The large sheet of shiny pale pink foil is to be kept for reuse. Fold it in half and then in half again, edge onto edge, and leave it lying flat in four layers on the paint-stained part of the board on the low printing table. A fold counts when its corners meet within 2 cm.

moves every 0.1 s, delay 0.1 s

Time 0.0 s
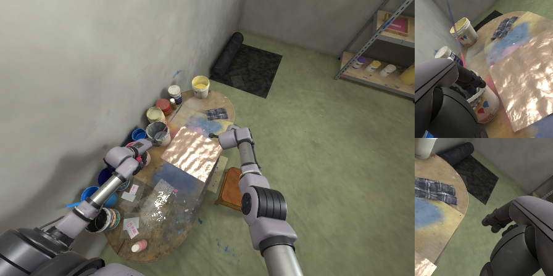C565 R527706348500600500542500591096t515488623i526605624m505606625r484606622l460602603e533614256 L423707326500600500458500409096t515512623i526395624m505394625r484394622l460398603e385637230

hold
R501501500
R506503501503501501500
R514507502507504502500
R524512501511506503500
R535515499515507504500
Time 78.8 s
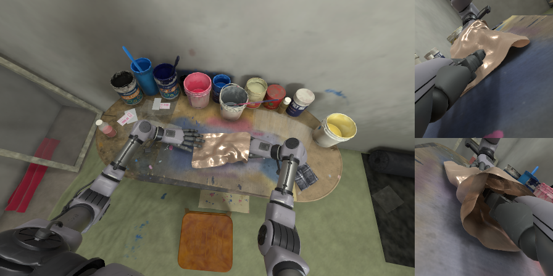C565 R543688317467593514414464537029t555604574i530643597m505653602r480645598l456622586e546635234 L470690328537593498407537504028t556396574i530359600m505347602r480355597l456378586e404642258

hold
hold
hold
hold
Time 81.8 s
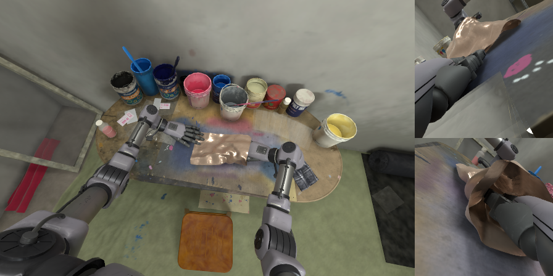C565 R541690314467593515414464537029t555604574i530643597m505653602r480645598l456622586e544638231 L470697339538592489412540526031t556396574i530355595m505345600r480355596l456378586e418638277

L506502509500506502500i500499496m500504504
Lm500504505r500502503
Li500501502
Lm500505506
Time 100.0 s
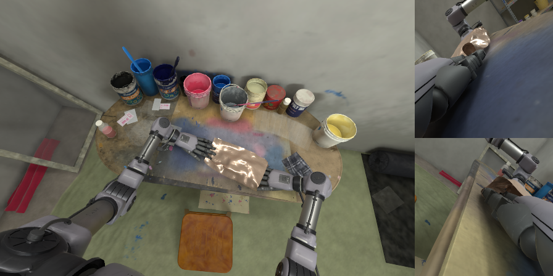C565 R561696283468594510410466527030t556604574i530643596m505655601r480645597l456622586e558645209 L484697321538591486415541532030t556396574i530357597m505346602r480356598l456378586e423645264

R502506502499499498500m500495506r500499502 L497505498
R504506505499498498500i499495505m500495505
R506505508499498498500i499495506m500496505r500498503
R507505509499498497500m500494506r500499501 L497505498501500504500
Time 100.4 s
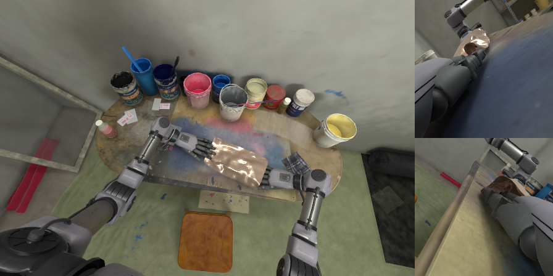C565 R562696285466594510410465524030t556604574i530644596m505655600r480646597l456622586e559644211 L484697321538591486415541532029t556396574i530357597m505347602r480356598l456378586e423645264

R507505509498498497500m500493507 Lr500500501
R507505510498498497500i499494507m500493507r500499500
R507505510498498497500m500493507 Lm500513512
R506505510498499496500m500494505 Li499504504r500500499
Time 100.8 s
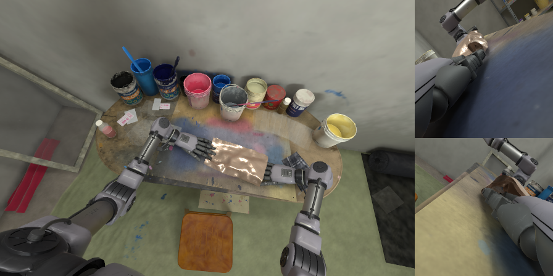C565 R565696290465593509409464520030t555604574i530644597m505654601r480645597l456622586e562640219 L484697321538591486414541532029t556396574i530357597m505347602r480355598l456378586e423645264

R506505510498499496500m500493506r500499499 Lr500499498
R506506509498499496500m500495504r500499499 Lr500500499
R506506510498499496500m500495504r500500497 Li499504503
R505506507i499494506m500497502r500501496
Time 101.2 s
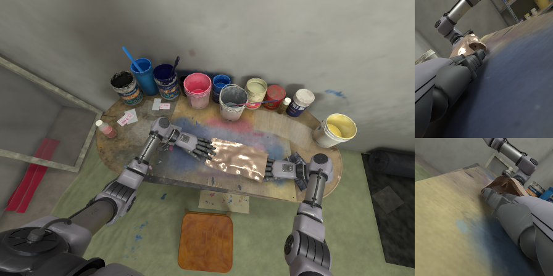C565 R567696294465593507408464516029t555604574i530643597m505654602r480645598l456622586e564635227 L484697321538591486414540532029t556396574i530357597m505347602r480355597l456378586e423645264

R503505504m500497501r500503494
Rm500496502r500501497 Lm500512511
Rm500496503r500498503 Li499505504
Ri499492508m500494506r500498504 Li499504504
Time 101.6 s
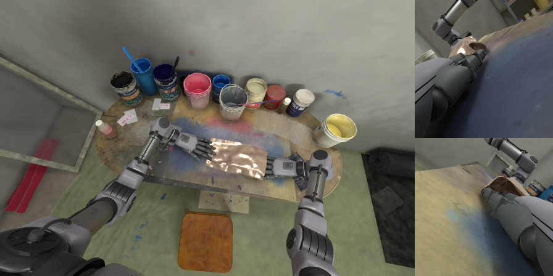C565 R568696296466594506408465516030t555604574i530645595m505655599r480647593l456622586e565632231 L484697321538591486414540532029t556396574i530358597m505347602r480356597l456378586e423645264

Ri499492509m500495506r500497505
Rt501499500r500498503
Ri499492509m500494507r500499502 Li499503504m500512512
Ri499491509m500493508r500499502
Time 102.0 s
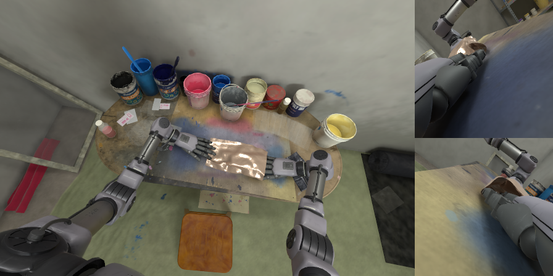C565 R568696296466594507408465517030t555604574i530644596m505654599r480645596l456622586e565632230 L484697321538591486414540532028t556396574i530358597m505347602r480356597l456378586e423645264

Rm500493509 Li499503504
Ri499491509 Li499504505
Rt500501500m500494508r500499502
Li499503504
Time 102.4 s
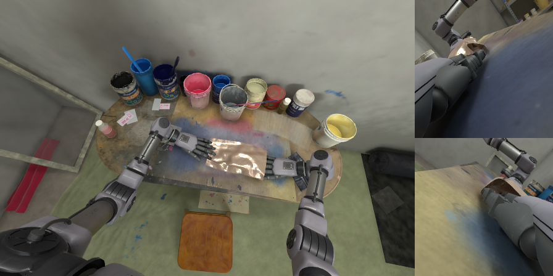C565 R568696296465594507408465517030t556603574i530643597m505654601r480645597l456622586e565632230 L484697321538591486414540532029t556396574i530358598m505347602r480356597l456378586e423645264

Li499502503
Li499502502
hold
Rm500493508r500499500 L498504498i499501502
L499495500
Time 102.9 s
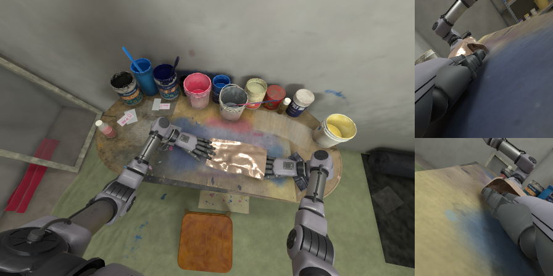C565 R568696296465593507408465517029t555604574i530643597m505654601r480645598l456622586e565632230 L484697321538591486414540532029t556396574i530357597m505347602r480356597l456378586e423645264

L502485502
Ri499492509m500492508 L509480505i499500500
Rt500500501 L518480506500499502500i500498497m500504503
L525485505500498501500m500494495
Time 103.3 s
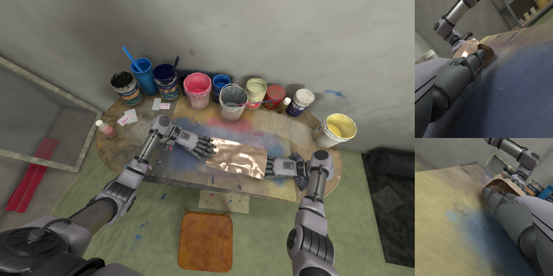C565 R568696296465593507408464517029t555604574i530643597m505654601r480644597l456622586e566632231 L485691323536592487414538532023t556396574i530358599m505358613r480356597l456378586e424645264

Rt500499500i499493507m500492508 L529491503i500499498m500491492
R499506498499500496500t497501500i499491509 L531494502500498500500m500491491
Rt495502500i499491508r500501500 L532496501500498500500m500494493
Rt499501500i499493507 L531502497500498500500
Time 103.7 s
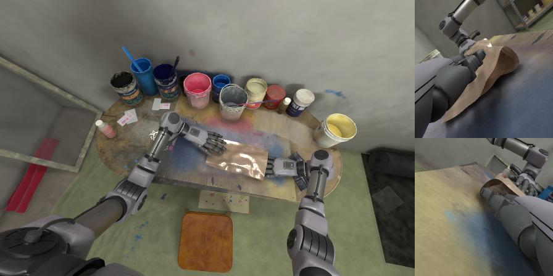C565 R568696296465593507408464517030t557603575i530643598m505654602r480644598l456622586e565632231 L497687324535593487412538530028t556396574i530357597m505350606r480356597l456378586e434645265

Rt499501500i499493507 L529508492
Rt501500500r500500499 L524516491500499500500
Rt501500500r500499500 L517521493501499500500
Rt502499500 L509523496501499500500
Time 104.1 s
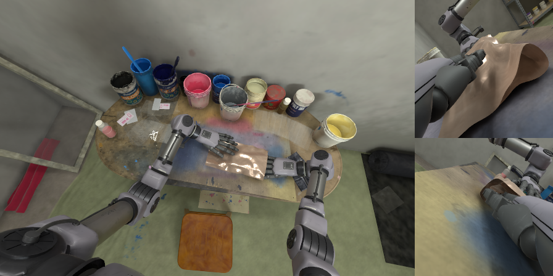C565 R568696296465593507408464517029t554604575i530643597m505654601r480645598l456622586e565632231 L509690322536593488412538528029t556396574i530357597m505347602r480356597l456378586e444645264

Rt499500500 L502521498
Rt501500500i499493507 L499514499
Rm500492509 Li500501502
Rt501500500 Li500502503m500503503r500501502
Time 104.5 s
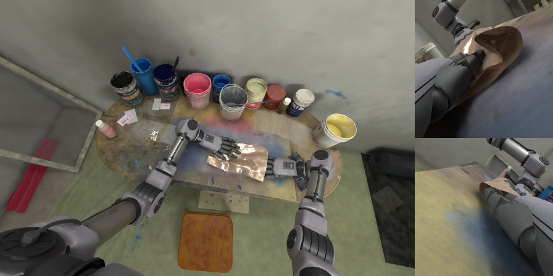C565 R568696296465593507408464517029t555604575i530643597m505654601r480644597l456622586e565632230 L512697322537592488412539528031t556396574i531355594m505345599r480354596l456378586e447645264

Li500503504m500503504r500502503
Rm500491509 Lt499500500m500504505
Rt501500500 Li499504505
L498502497m500504505r500503503
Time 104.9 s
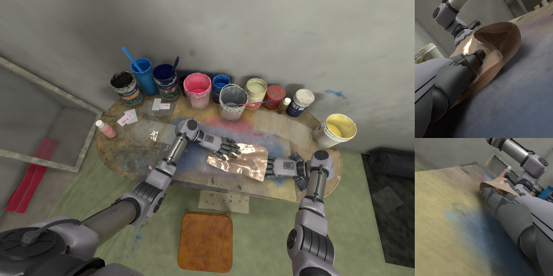C565 R568696296465593507408464517029t556604574i530643597m505654602r480644597l456622586e565632230 L512697322538592488412539528031t555396574i531355595m505345599r480354596l456378585e446645264

Rt499500500 L498501496500501502500i499505505m500505506r500503504
Rt497501500i499494506 L498502494t501500500
L498503493500502503500i499504504m500504505
Rt496502500 L498504491r500502501
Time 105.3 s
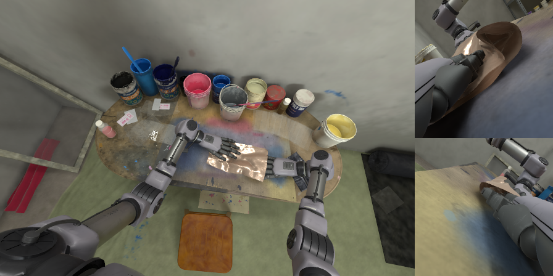C565 R568696296465593507408464516029t555604574i530643597m505654602r480645597l456622586e565632230 L512697321538592488413540528029t556396574i530357597m505346601r480355598l456378585e446645263

Rt501500500 L498504491500503502500m500504505r500502502
Lr500502501
Rm500491509r500500501
Rt502499500 Lm500504503
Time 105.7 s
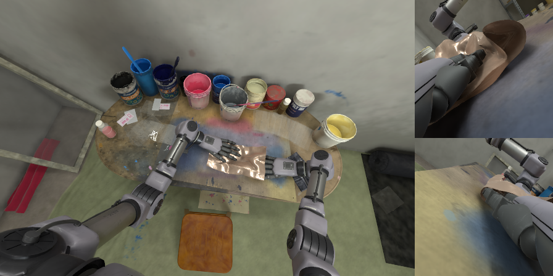C565 R568696296465593507408464516029t555604574i530643597m505654602r480645597l456622586e565632230 L512697319538592487413540530029t556396574i530357597m505346602r480356598l456378585e446646262

Rt501500500i499495506 Lm500503503
Lm500505504
Rt499500500
hold
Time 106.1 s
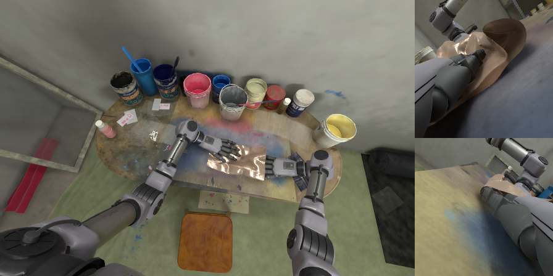C565 R568696296465593507408464516030t557604574i530643597m505654601r480645597l456622586e565632230 L512697319537592487413540530029t556396574i530357597m505347601r480356598l456378585e446646262

Rt497501500i499495505m500490509
Rt495502500i499496505 Lr500501502
Rt498501500 Lm500504505
Rt502499500i499495505 Lr500501501
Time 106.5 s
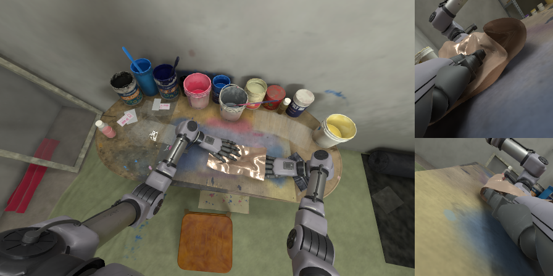C565 R568696296465593507408465516028t553605574i530643597m505654601r480645598l456622586e565632230 L512697319537592487413540530029t556396574i530357597m505347601r480356598l456378585e446646262

Rt503499500i499497503m500490510 Lr500501501
hold
Ri499495505
Rm500490511
Lm500504505
Ri499495505 Li500502504
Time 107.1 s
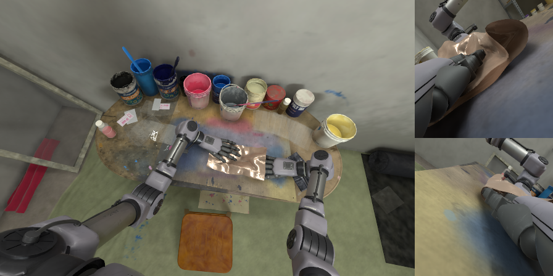C565 R568696296465593507408464516029t556604574i530643597m505654601r480645598l456622586e565632230 L512697319537592487413540530029t556396574i530357597m505347602r480356598l456378585e446646262

hold
hold
hold
hold
R499502497 L498506498m500505505r500500501
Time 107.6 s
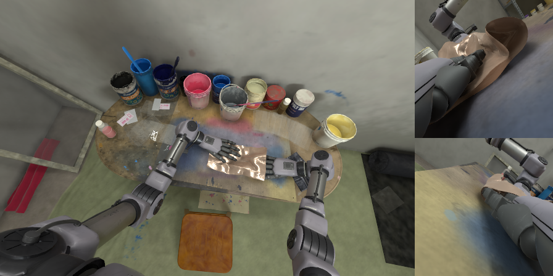C565 R568696296465593507408464517029t556604574i530643597m505654602r480645598l456622586e565632230 L512697319538592487413540530030t556396574i530357597m505346602r480356598l456378585e446646262

R498497497 L498508498
R495496494i499497503 Li500503503m500506506
R493496490 Lr500500501
R494499486i500503497m500495505 Lm500507508
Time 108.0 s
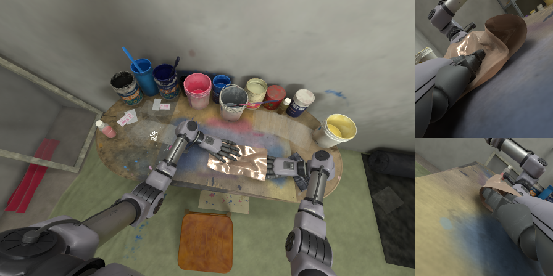C565 R568694295467594507408466517025t556604574i530639601m505650606r480645598l456622586e564634228 L512697319538591486414540531031t556396574i530355596m505345600r480354596l456378585e446645263

R497501485i500504496m500497503 Li499504505
R503502486m500498501
R509502486500500499500i500502498m500499501 Li499505505m500508509
R512501487500501499500m500498502 Lr500500499
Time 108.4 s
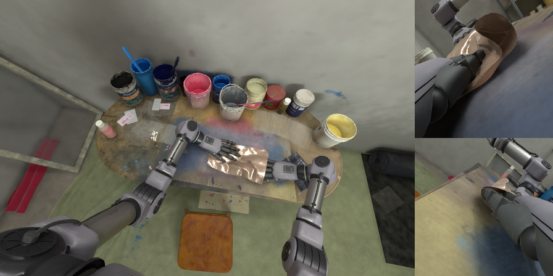C565 R567693291468594507407467518025t554605574i530642598m505648608r480645598l456622586e563638222 L512697319538591486414541531031t556396574i530356596m505345600r480354596l456378585e446645263

R512501489m500501500 Li499505506m500509509
R513501491499501500500m500501499 Li499505506r500500499
R513500493m500501499
R514499493500501500500m500501498 Lm500509509r500500498
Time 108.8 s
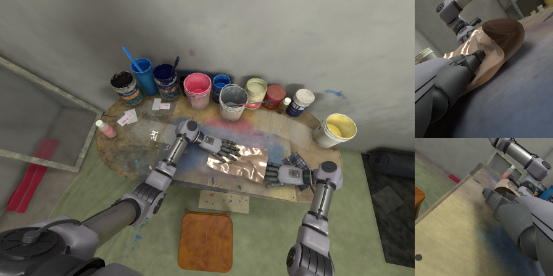C565 R572694286468595507407467519028t555604574i530643597m505651606r480645598l456622586e566639218 L512697319539591486414541531030t556396574i530356596m505346601r480355597l456378585e446645263

R514499494m500502498 L498506498i499505505r500500498
R514500494500501500500m500502497 Lr500499497
R514499494500502500500 Li499505505r500498495
R513498494500502500500 Lr500497494
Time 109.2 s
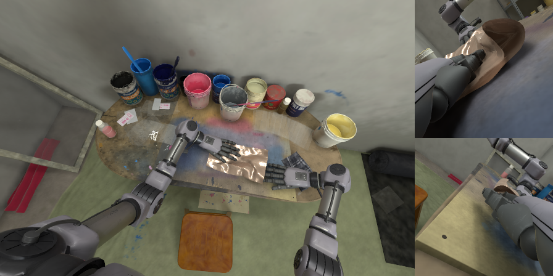C565 R579693284468594507408467520029t556604574i530643597m505653603r480645598l456622586e570637217 L512697319539591486414541531029t556396574i530357597m505346601r480355598l456378585e446645263

R513497494500502500500 Lm500509509r500497495
R513495495 Lr500501502
R513494495500502500500 Lm500509510
R512494495
